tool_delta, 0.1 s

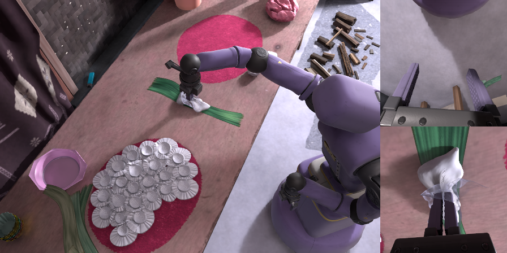R -93 889 683, -11 99 7, 59 1 80, 3. L 257 1223 406, 1 100 0, 31 0 -95, 68. Camera 1725, -9 84 53, 99 10 0

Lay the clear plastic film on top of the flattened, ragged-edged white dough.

R500500503500500500540 L500500500
